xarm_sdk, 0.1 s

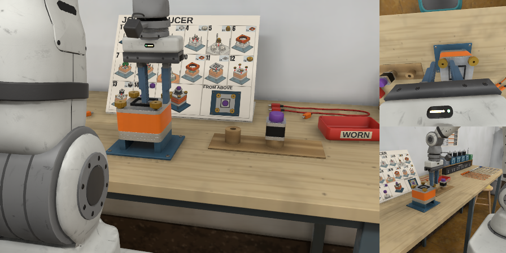R 460 9 130, 0 0 -100, -3 100 0, 33. Base. Camera -222 -220 334, 91 21 -35, 22 -97 -1
arm.set_servo_cartesian([460.0, 9.3, 129.9, -179.8, -0.2, -178.5])
arm.set_gripper_position(255)
base.move(0.0, 0.0, 0.0)

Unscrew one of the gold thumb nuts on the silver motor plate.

arm.set_servo_cartesian([460.1, 9.2, 129.7, -180.2, -0.5, -205.9])
